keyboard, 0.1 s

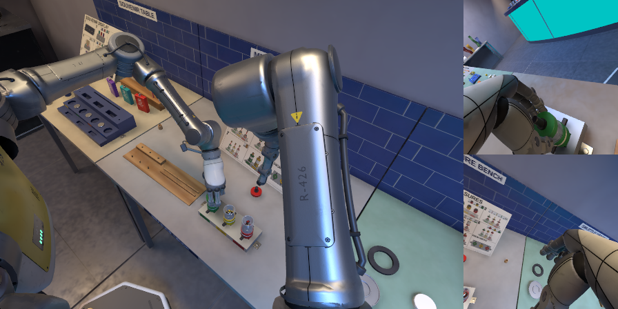R 108 392 354, 0 100 0, 87 0 50, 104, tips 9 -10 133, 25 112 135, 7 113 135, -11 113 131. L -63 794 564, 0 100 0, -25 0 97, 36, tips 14 -24 134, 25 -76 135, 7 -75 135, -11 -47 60. Base. Camera 892, 0 72 70, 100 -1 0

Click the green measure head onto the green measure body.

L> r1 x15
